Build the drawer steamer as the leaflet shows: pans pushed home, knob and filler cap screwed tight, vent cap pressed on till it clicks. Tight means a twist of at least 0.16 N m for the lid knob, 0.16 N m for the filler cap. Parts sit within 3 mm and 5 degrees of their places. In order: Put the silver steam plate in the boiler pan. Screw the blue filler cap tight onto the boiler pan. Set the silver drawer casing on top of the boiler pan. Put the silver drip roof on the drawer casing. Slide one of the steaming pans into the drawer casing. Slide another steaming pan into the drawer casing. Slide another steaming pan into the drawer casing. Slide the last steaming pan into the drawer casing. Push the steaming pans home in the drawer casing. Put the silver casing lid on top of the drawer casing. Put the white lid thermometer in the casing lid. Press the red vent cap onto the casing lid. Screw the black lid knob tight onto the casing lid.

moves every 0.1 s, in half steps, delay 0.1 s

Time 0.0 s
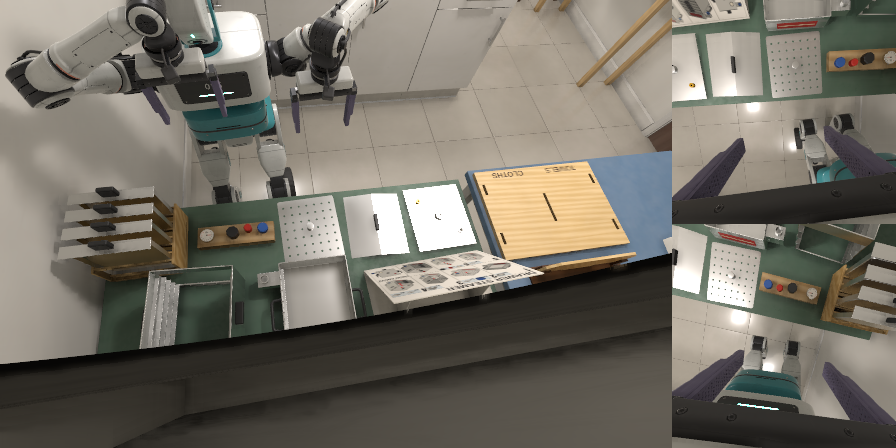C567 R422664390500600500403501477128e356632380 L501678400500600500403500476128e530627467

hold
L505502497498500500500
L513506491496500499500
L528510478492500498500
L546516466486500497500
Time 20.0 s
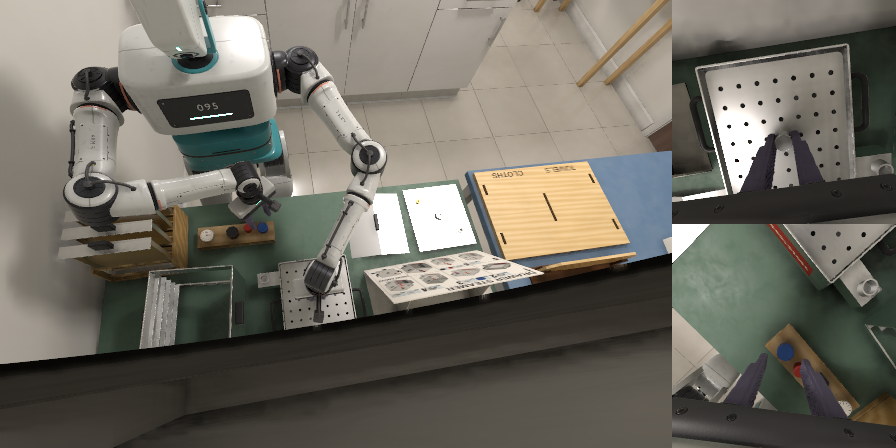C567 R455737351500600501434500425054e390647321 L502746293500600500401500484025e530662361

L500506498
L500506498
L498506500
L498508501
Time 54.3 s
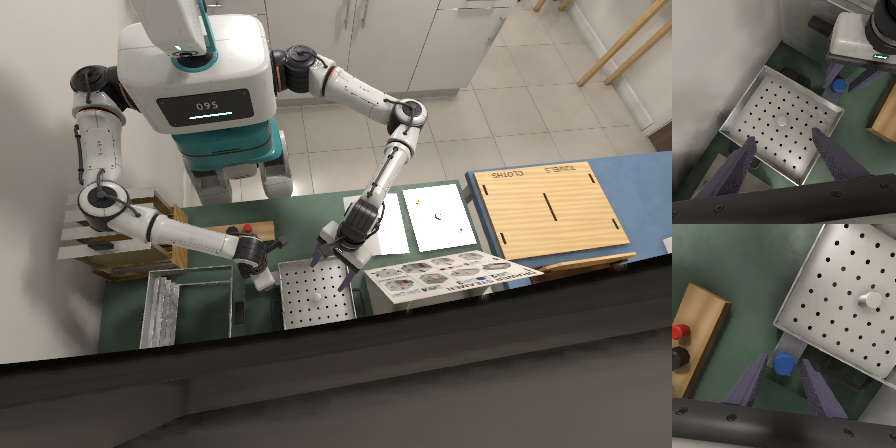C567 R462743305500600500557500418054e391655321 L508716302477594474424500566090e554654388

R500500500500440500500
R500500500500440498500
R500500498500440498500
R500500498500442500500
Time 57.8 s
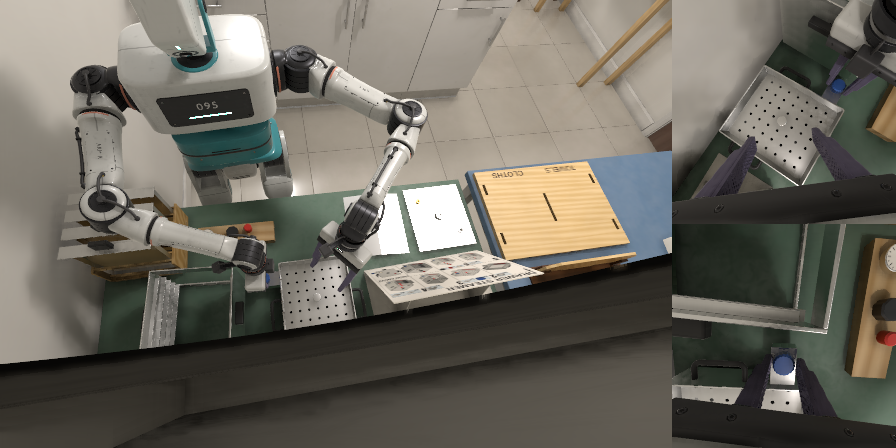C567 R461743305501600501494499600035e390658321 L508716302477594474424500566090e554654388

R502500500500500500492
hold
hold
hold
hold
R500500500
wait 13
R500500500500518500500
R500500500500550500500
R500500500500570500500
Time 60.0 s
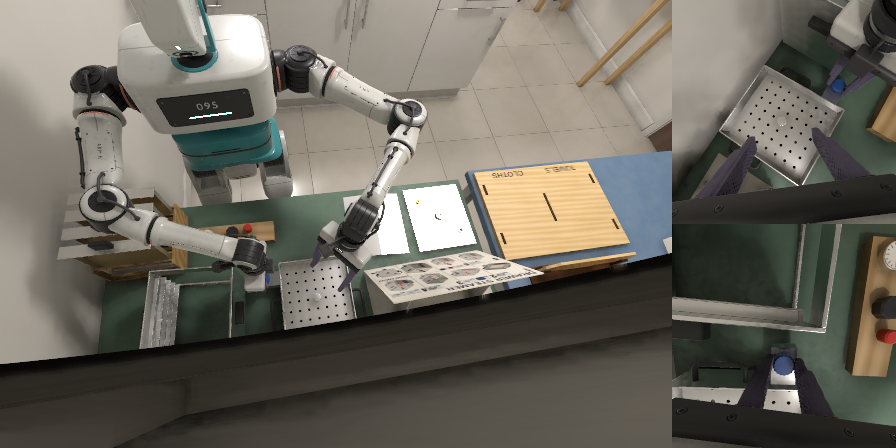C567 R461743305501600501505499600035e390658321 L508716302477594474424500566090e554654388

R500500500500576502500
R500500500500578502500
R500500500500578500500
R500500500500576500500
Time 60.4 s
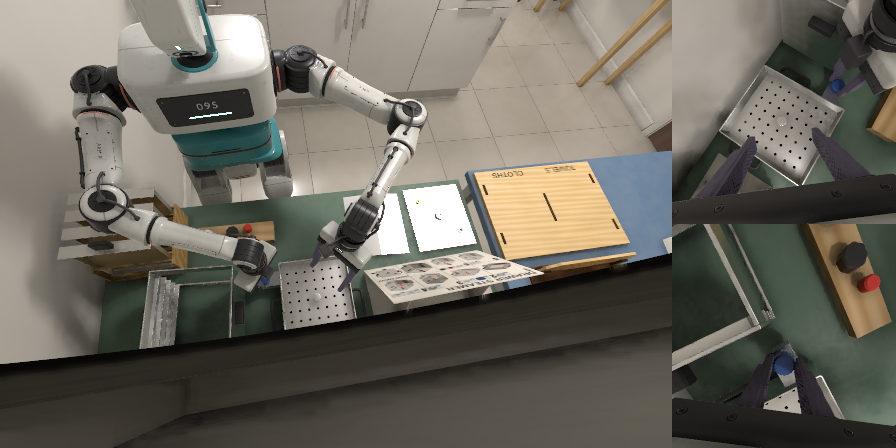C567 R461743305501600501560499580035e390658321 L508716302477594474424500566090e554654388

R500500500500576502500
R500500500500578502500
R500500500500578500500
R500500500500576500500
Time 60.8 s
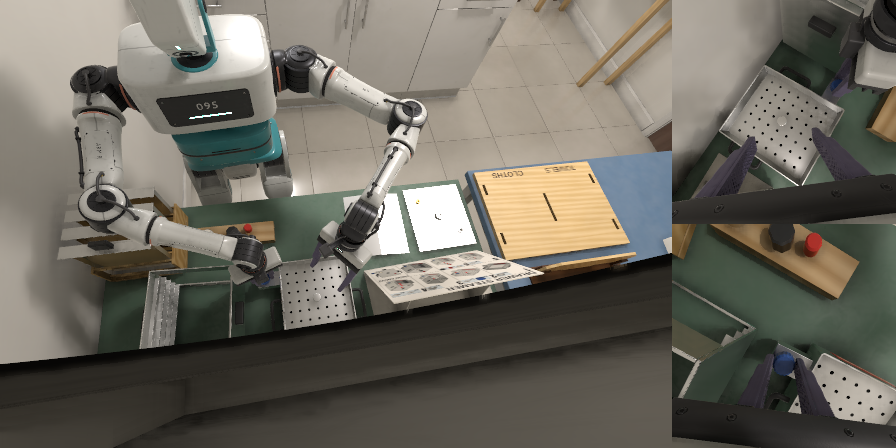C567 R461743305501600500594499533035e389658321 L508716302477594474424500566090e554654388

R500500500500576502500
R500500500500578502500
R500500500500578502500
R500500500500578502500
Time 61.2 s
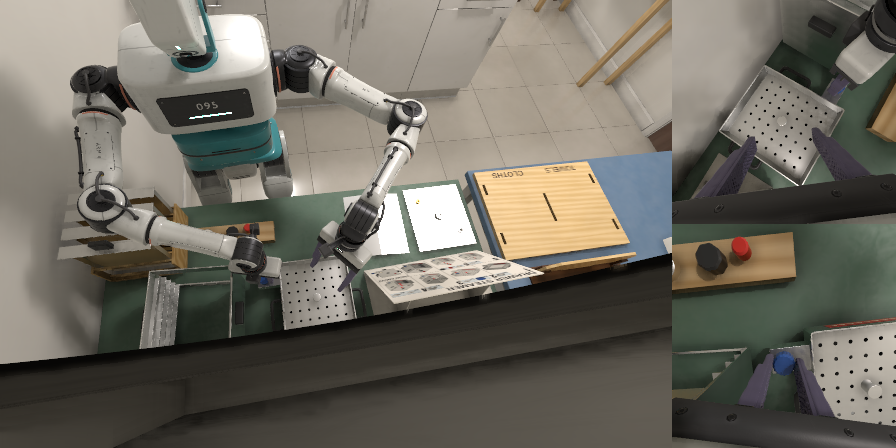C567 R461743305501600500597499474035e389658321 L508716302477594474424500566090e554654388

R500500500500578500500
R500500500502576500500
R500500500502576500500
R500500500500578500500
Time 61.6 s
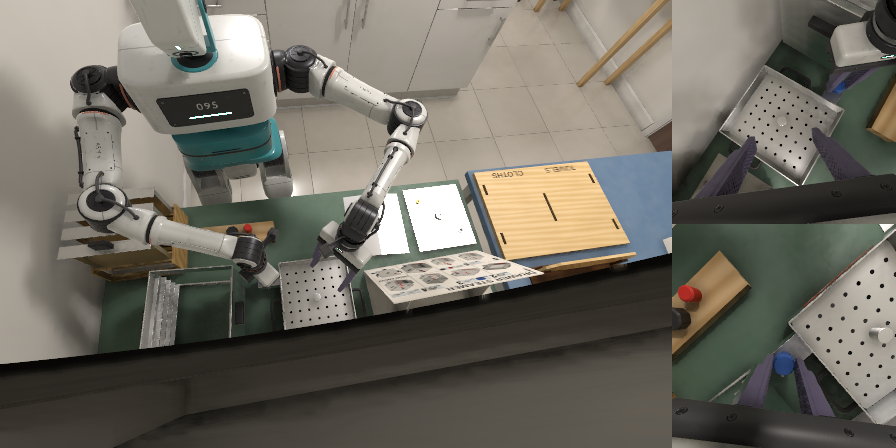C567 R461743305501600500566499424035e390657321 L508716302477594474424500566090e554654388

R500500500500578502500
R500500500502578500500
R500500500502560500500
R500500500500528500500
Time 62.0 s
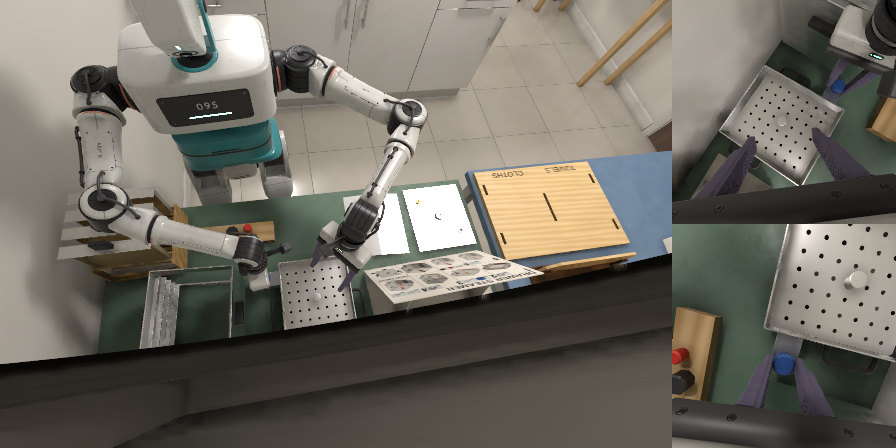C567 R461743305500600500509500400035e390657321 L508716302477594474424500566090e554654388

hold
hold
R500500500500500500519
hold
hold
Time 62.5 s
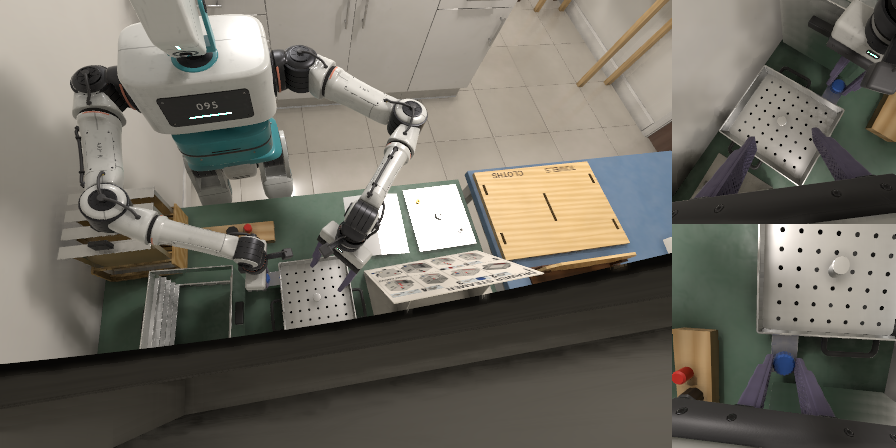C567 R461743305500600500506500400035e390657321 L508716302477594474424500566090e554654388

hold
hold
hold
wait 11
R500500500500486500500
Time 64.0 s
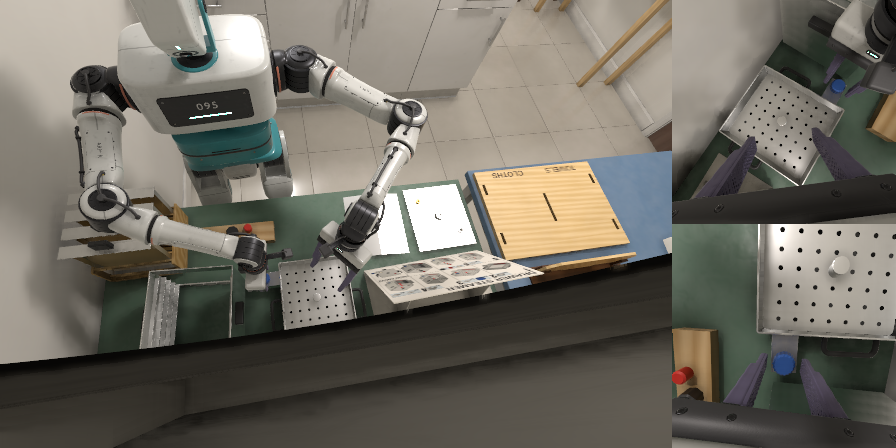C567 R461743305500600500506500400054e390657321 L508716302477594474424500566090e554654388

R500500500500462500500
R500500500500446500500
R500500500500440500500
R500500500500440500500
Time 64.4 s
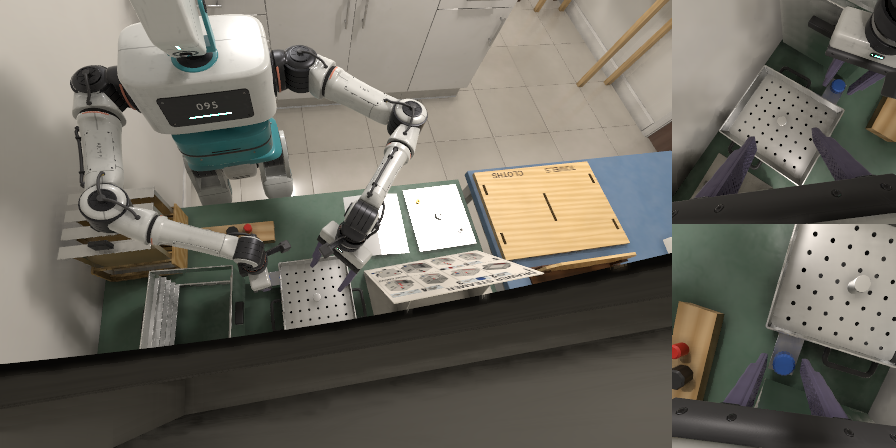C567 R461743305500600500542500409054e390658321 L508716302477594474424500566090e554654388

R500500500500440500500
R500500500500440500500
R500500500500440500500
R500500500500440498500
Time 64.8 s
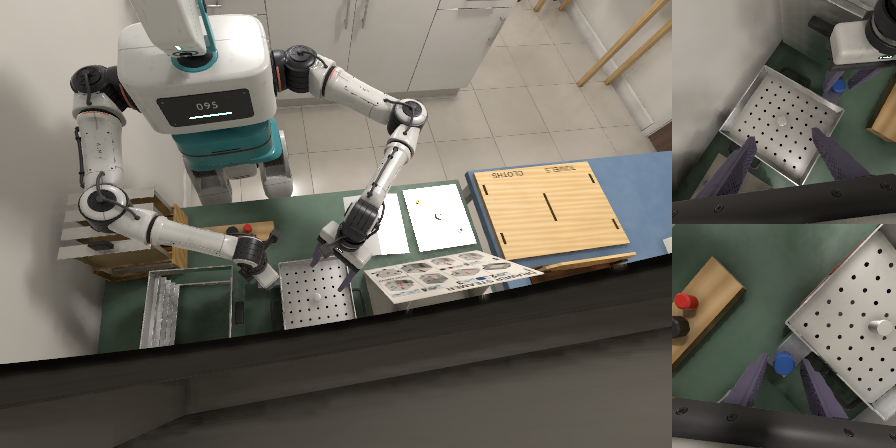C567 R461743305500600500582500443054e390658321 L508716302477594474424500566090e554654388

R500500500500440498500
R502500500500440500500
R502500500500442500500
R501500502500442500500
